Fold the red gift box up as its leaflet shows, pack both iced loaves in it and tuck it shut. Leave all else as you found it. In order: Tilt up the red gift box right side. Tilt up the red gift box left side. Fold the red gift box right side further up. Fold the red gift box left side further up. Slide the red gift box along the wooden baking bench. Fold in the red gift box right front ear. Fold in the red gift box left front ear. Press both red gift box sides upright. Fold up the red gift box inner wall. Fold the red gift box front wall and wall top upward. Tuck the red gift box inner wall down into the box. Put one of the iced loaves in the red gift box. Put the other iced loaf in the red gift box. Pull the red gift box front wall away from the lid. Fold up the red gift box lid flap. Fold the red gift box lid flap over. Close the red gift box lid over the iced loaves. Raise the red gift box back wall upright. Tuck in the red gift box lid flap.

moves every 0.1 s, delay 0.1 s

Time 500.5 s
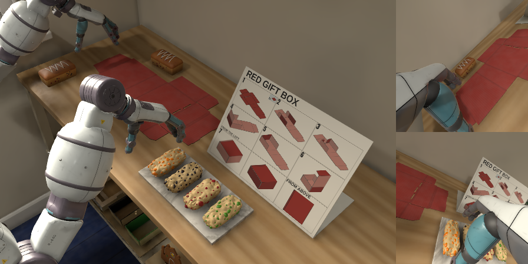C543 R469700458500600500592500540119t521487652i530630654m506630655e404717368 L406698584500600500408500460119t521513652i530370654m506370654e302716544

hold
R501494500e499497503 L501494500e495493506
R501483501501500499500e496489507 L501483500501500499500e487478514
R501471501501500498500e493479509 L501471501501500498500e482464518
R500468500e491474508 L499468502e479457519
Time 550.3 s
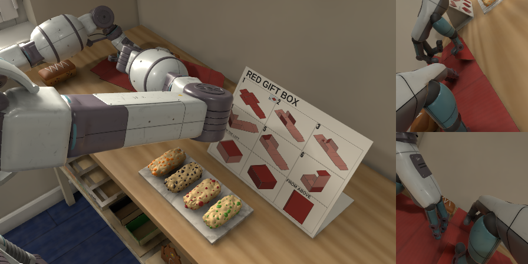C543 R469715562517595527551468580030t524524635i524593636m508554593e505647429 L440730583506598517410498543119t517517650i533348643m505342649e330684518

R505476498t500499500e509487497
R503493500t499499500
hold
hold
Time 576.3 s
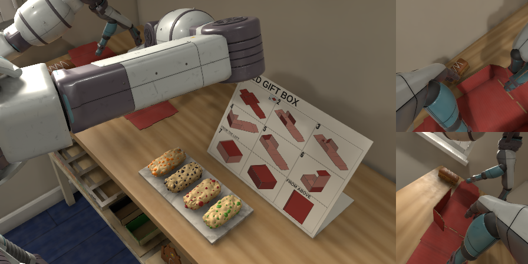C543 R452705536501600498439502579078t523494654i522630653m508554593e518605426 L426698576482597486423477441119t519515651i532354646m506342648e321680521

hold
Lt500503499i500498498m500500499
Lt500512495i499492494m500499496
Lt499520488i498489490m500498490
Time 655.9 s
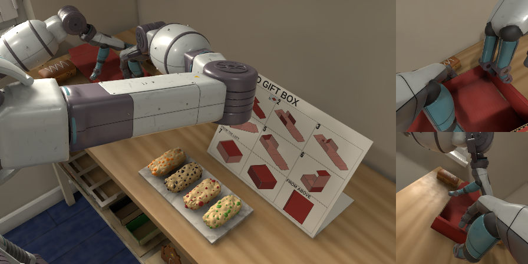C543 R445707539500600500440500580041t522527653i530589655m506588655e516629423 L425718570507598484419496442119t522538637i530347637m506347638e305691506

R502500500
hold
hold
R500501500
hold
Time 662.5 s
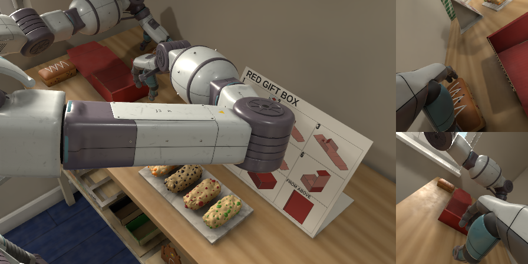C543 R458699518490598514444482581049t521523653i530593654m506593655e529629390 L462724606508599512417500556119t521534640i530351641m506350641e371656532

hold
hold
hold
Lt500496502i500504503m500504503
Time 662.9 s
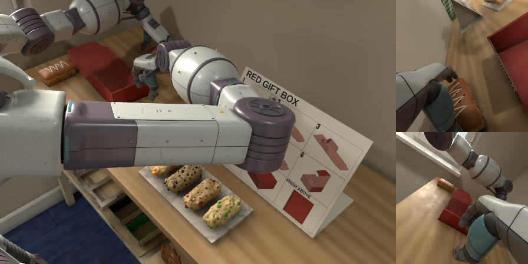C543 R458699518490598514444482581049t521523653i530593654m506593655e529629390 L462724606508599512417500556119t521534640i530351641m506350641e371656532

Lt500493504i500508506m500507506
Lt500489506i500511508m500510508
Lt500491505i500511507m500511507
Li500511507m500511507
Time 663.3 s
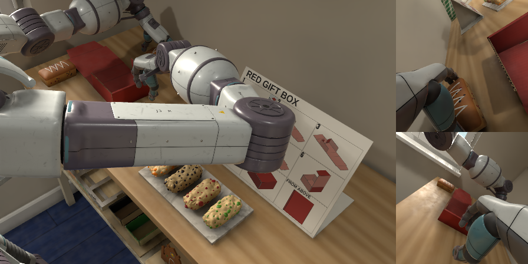C543 R458699518490598514444482581049t521523653i530593654m506593655e529629390 L462724606508599512417500556119t521526645i529359647m506358648e371656532

Lt500497502i500501500m500511505
Lt500496502m500511503
Lt500501500m500511501
R500500500 Lt500502498i500506503m500501500
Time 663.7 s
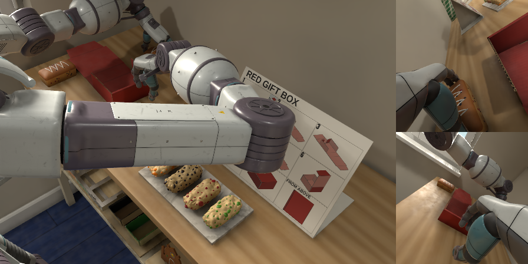C543 R458699518490598514444482581049t521523653i530593654m506593655e529629390 L462724606508599511417500556119t521521648i529362649m506369654e371656532

Lt500496500i500511505m500501501
Lt500488503i500513506m500501501
Lt500488503i500509503m500503501
Lt500489503i500511504m500505501
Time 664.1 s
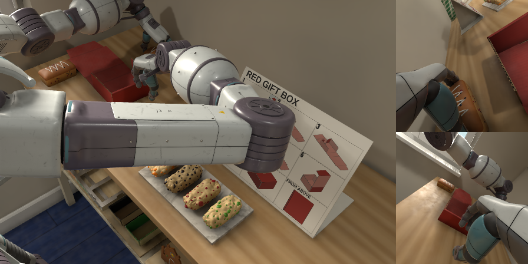C543 R458699518490598514444482581049t521523653i530593654m506593655e529629390 L462724606508599512417500556119t522519648i530367652m506370654e371656532

L500495499m500506501
L500486498
L498475497t499492502
L494465495
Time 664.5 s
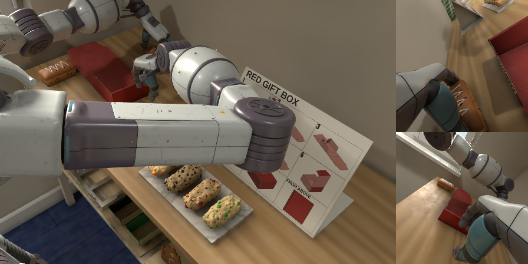C543 R459699518489598514444482581049t521523653i530593654m506593655e529629390 L462720605508599512417500556119t522518649i530365651m506370654e369656532

L490459493
L488455491
L490463492
L495482496t498491502
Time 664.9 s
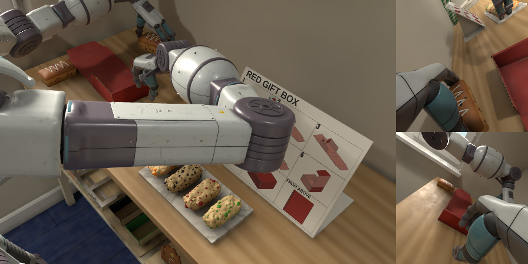C543 R458699518490598514444482581049t521523653i530593654m506593655e529629390 L458703602508599513417500556119t522519649i530365652m506370654e360658534

L499496499
hold
hold
hold
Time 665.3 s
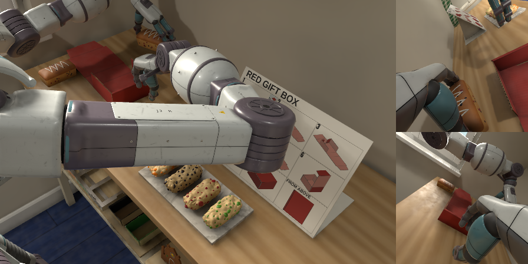C543 R459699518490598514444482581049t521523653i530593654m506593655e529629390 L458701602508599512417500556119t522519649i530365652m506370654e358658534

L488500485500504500500
L478499470500509500500
L472500463500512500500e461521495
L473498463500512500500e464516495
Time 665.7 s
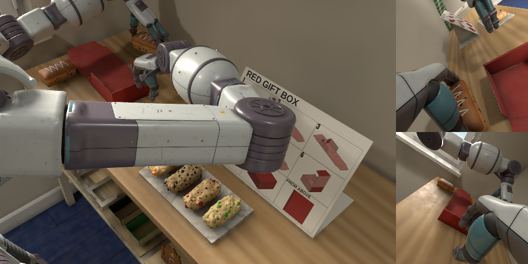C543 R458699518489598514444482581049t521523653i530593654m506593655e529629390 L452701594509599511422500562119t522519649i530365652m506370654e352662533

L473500463499512500500
L473500462499512500500
L473500462499512500500
L474499465499511500500
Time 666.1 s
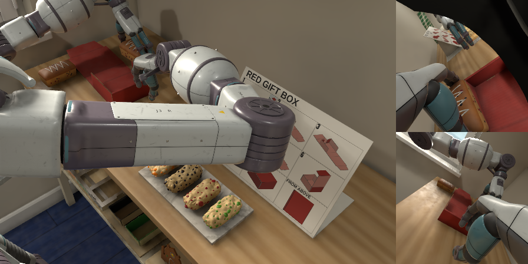C543 R458699518490598514444482581049t521523653i530593654m506593655e529629390 L441701578511599511433499574119t522519649i530365652m506370654e337669530

L483498478498508501500
L494499491
L500500499t497491501m501506500
hold
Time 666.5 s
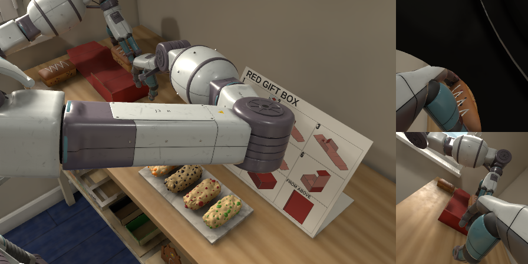C543 R458699518490598514444482581049t521523653i530593654m506593655e529629390 L435700571511599509440500580119t522519649i530365652m506370654e329672529

L500499500500500500500
hold
L499507500
L499521502t500492502m500506501
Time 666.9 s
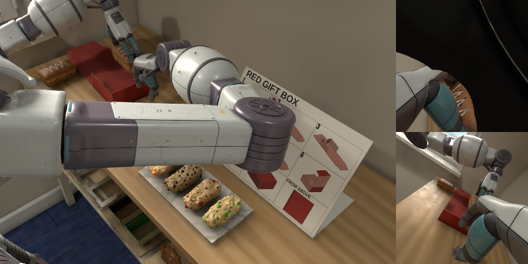C543 R458699518490598514444482581049t521523653i530593654m506593655e529629390 L435700571511599509440500580119t520518648i530365652m506370654e329672529

L500532502
L500533503
L500527502
L499522500
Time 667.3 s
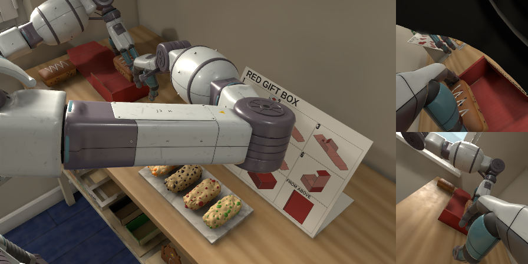C543 R458699518490598514444482581049t521523653i530593654m506593655e529629390 L435713572511599508440500580119t521519649i530366652m506370654e330675526

L499520498
L500520499
L500515500
L500507500
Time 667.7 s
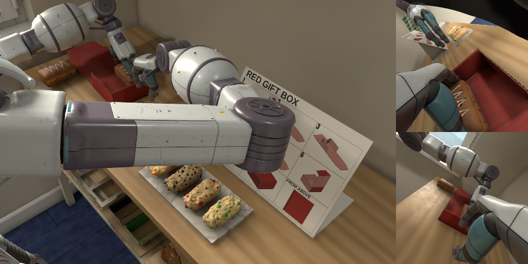C543 R458699518490598514444482581049t521523653i530593654m506593655e529629390 L435722571511599508440500580119t521519649i530366652m506370654e330677524

L500501500
L500500500500499500500
hold
hold
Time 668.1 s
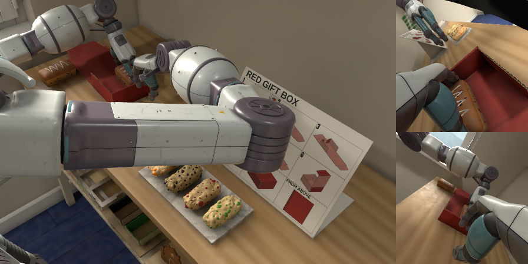C543 R458699518490598514444482581049t521523653i530593654m506593655e529629390 L435723572511599509440500580119t521519649i530366652m506370654e330678524

L500501500t500496501i499507502m500503500
Lt501500500i500501500m500501500
Lt500501500i500499500m500499500
Lt500501499m500499500
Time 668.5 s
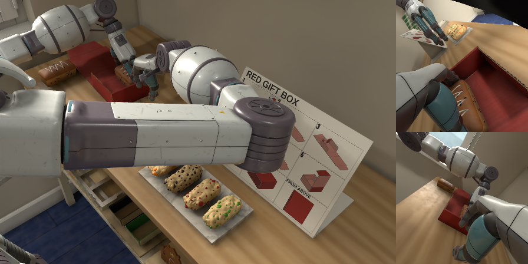C543 R458699518490598514444482581049t521523653i530593654m506593655e529629390 L435723572511599509440500580119t521521648i530364651m506369654e330678524

Li500499499
Lt500501499m500498499
Lt501505497i500496496m500495497
Lt501506497i500494496m500492495
Lt500503498i500496498
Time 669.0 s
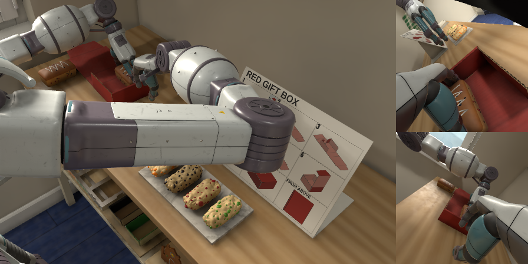C543 R458699518490598514444482581049t521523653i530593654m506593655e529629390 L435723572511599508440500580119t521523647i530363650m506367653e330678524

Lt500499500i500499500
Lt500498501m499497498
Lt500498502i500502501m499497499
Li500501500
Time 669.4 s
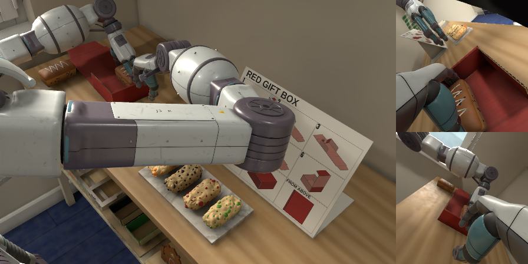C543 R458699518490598514444482581049t521523653i530593654m506593655e529629390 L435723572511599509439500580119t521525645i530359648m506361649e330678524

Lt500499501
hold
L500495500
L500488499
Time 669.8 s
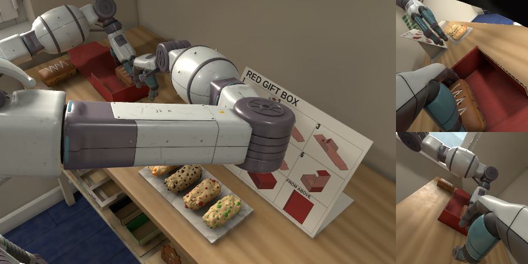C543 R458699518490598514444482581049t521523653i530593654m506593655e529629390 L435723572511599509440500580119t521524646i530360648m506360649e330678524

L500477500
L499467501
L496459502500499500500
L493453502500497500500m500501500
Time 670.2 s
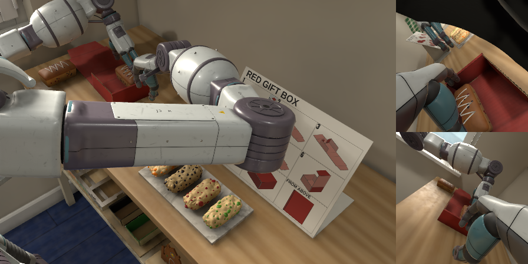C543 R458699518490598514444482581049t521523653i530593654m506593655e529629390 L435712572511599509439500580119t521524646i530360648m505359649e329676526

L487460502499492500500
L480475503498487500500
L474492503497483500500
L471499503498481500500
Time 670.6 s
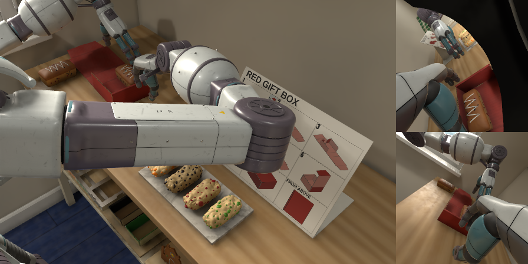C543 R458699518489598514444482581049t521523653i530593654m506593655e529629390 L428698573510599509429500570119t521524646i530360648m505360648e323672528

L471500503498481500500
L472500503498481499500
L473501503498481499500
L472501502498481500500
